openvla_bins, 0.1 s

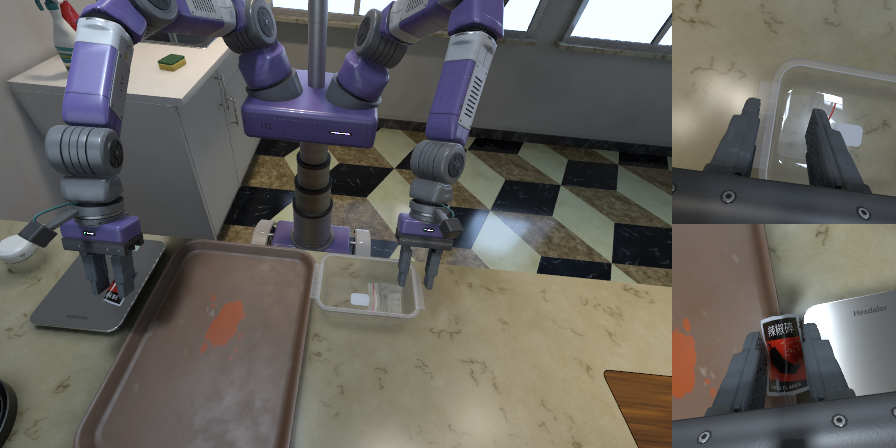R -373 103 536, -10 92 38, -99 -11 1, 33. L 152 106 614, -10 95 28, -99 -11 1, 40. Camera 603, 7 -69 -72

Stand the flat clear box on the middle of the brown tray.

128 128 128 128 128 128 88 129 128 128 126 128 128 151
